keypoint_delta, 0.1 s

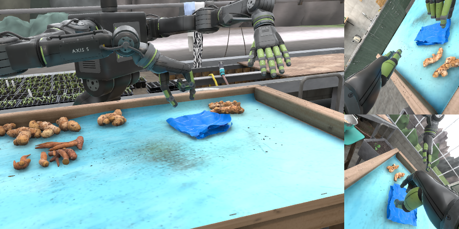R 20 217 809, 25 97 -1, 89 -22 39, 23, tips 15 20 124, 15 73 125, 6 43 74, -10 40 66, -22 39 60. L 264 172 881, 11 99 -2, 15 0 99, 29, tips 55 -104 75, 27 -143 97, 4 -153 102, -18 -145 98, -40 -123 85. Camera 1181, -1 31 95, 100 5 0

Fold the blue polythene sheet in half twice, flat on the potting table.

R509505509507499499515493502t500500500i500500500m500500500r500500500l500500500 L500500500i500500500m501500500r500500500l500501501
